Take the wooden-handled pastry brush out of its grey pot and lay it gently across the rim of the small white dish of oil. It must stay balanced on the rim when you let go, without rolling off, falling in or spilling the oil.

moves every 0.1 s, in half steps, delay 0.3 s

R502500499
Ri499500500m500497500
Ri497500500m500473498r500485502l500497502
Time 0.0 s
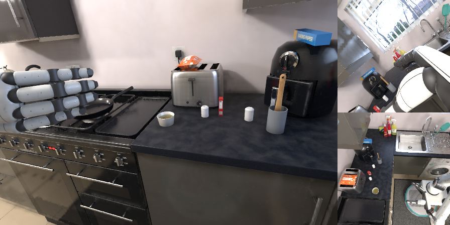C525 R441523353565513575576483438136t521485675i530648677m506649678r482650673l460647646e433457274

Ri494500500m501437479r501441491l502469509
Ri493500499m502423446r502416458l509424494
Rm503443439r503428424l511413455
Rm502476455r501466433l506444432
Rm501495482r501493464l502483451
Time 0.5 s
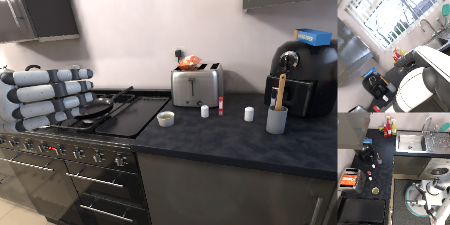C525 R441523353565513575576483438128t521485675i527648677m506618674r482628674l460639650e433457274

Rm500498491r501500491l501500480
Ri499501500m500500494r501500497l501501493
R522502505493502501500t500506501i499496500
R549504512483506501500t500511501i500490500
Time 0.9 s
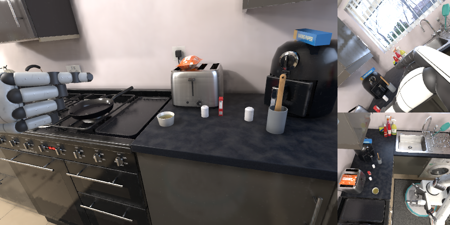C525 R441523353565513575576483437097t521484675i522643678m509562612r485557597l469554592e433457274

R575506518474508503500t500513501i500488500m500500499
R594508523465510505500t500513500i500489500
R604508522462510508500t500513500i500488500
R607508523465510511500t500513500i500488500
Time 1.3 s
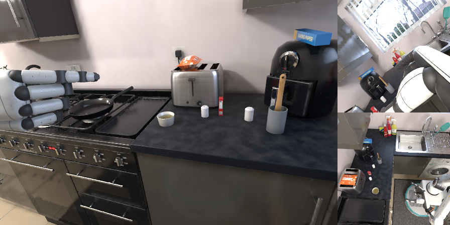C525 R446523354566518573575479437089t522490676i521638678m509562606r486557594l470555585e435457273

R606508521466508513500t500513500i500489500
R606508521467508514500t500512500i500488500
R608506520469506516500t500511500i500488500
R608506520471504519500t500510500i500488500
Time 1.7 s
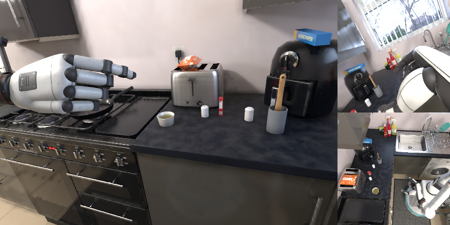C525 R468527359569539561572468439064t522507676i521622678m509562605r486557594l470555585e443456267

R609506518474504519500t500510500i500488500
R610506520475504520500t500509500i500495500
R610506520478502521500t500510500i500494500
R612508519481500521500t500501500i500495499
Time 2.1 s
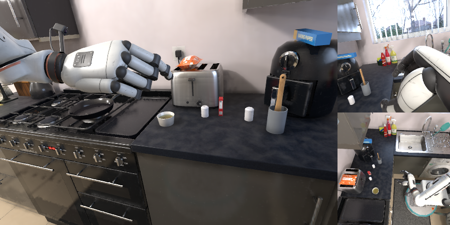C525 R491530363565560546574463444043t522521677i522608678m509562605r486557594l470555585e444456262

R611508517484498521500t501512498i502482497m500500497r500501497l500501497
R611508517488498523500t500502500i500498500m500500501r500501500l500501500
R612510519491496523500t500508499i500495499m500500499r500500499l500500499
R612510519494496521500t501517497i501488497m500500497r500501497l501501497
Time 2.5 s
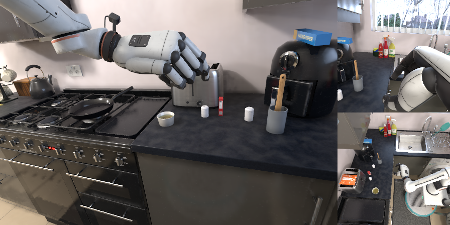C525 R514533367554577534579467449029t522531677i522600678m509562605r486557594l470555585e443456265

R609510516498494520500t500499501i499504501m500500501r500500501l501500500
R611514517501492520500
R609516518504492517500t499489502r500500503
R608518520510492515500r500500501
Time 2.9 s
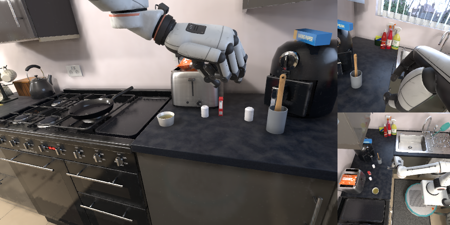C525 R537536371537588528586479453014t522540675i523590676m509562603r486557592l469556583e447457274

R606520521515490511500
R604524522518490506500
R593526524521490501500
R576526525523490496500
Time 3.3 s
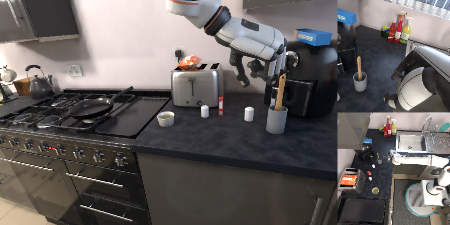C525 R560540376521592532591494459023t522535677i522597678m509562606r486557593l470556584e457459284

R558524522521492491500
R538518518517496489500
R516510510511498491500
hold
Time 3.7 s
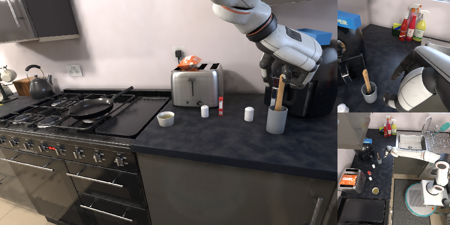C525 R580546383514588546594503466023t522535676i522597678m509562606r486557594l470556584e468463290

hold
R499498498
R500500500
hold
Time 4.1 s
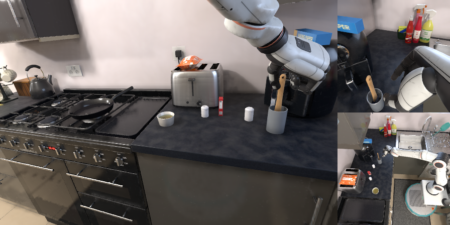C525 R586548386517583553595500468023t522535676i522597678m509562606r486557594l470556584e471465291

R498500501
R503506513
R507514528
R512526545
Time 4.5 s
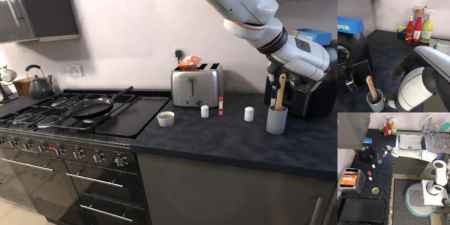C525 R586548386518583553595500468023t522535676i522597678m509562606r486557594l470556584e471465291

R514530554
R513530549502500499500
R509526536
R508518522
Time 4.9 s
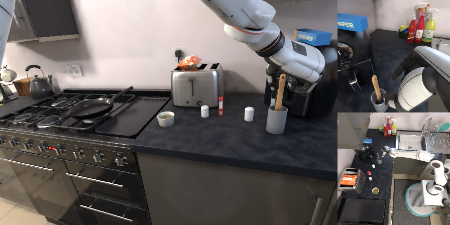C525 R588552392518583553595500468023t522535676i522597678m509562606r486557594l470556584e475468296

R503510513
R499502506
hold
hold
